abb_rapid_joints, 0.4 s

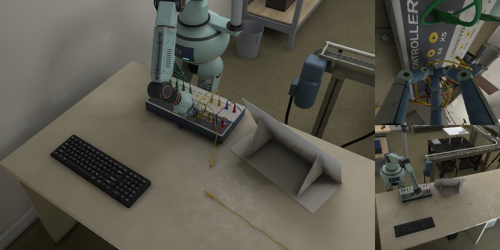R joints -21 62 79 28 70 -153, 382 281 91, -62 27 -74, -68 30 67, 6, tips 0 -18 147, 8 -1 141, -8 -1 141. Torso joints 313. Base. Camera 1338 881 1147, -58 -39 -71, -56 83 0
MoveAbsJ [-20.9,61.6,78.6,28.4,70.2,-153.2], vmax, fine, tool0;
g_MoveTo 6.0;
Set_thumb [0.0,-17.6,147.3];
Set_index [7.7,-1.1,140.9];
Set_middle [-7.6,-1.0,140.8];
Set_torso [312.6];
Set_base [0.0,0.0,0.0];

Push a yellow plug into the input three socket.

MoveAbsJ [-21.1,61.5,79.0,28.3,69.9,-153.0], vmax, fine, tool0;
g_MoveTo 19.6;
Set_thumb [0.0,-15.6,146.3];
Set_index [17.7,10.0,148.9];
Set_middle [-17.6,10.1,148.8];
Set_base [0.0,-0.1,0.0];
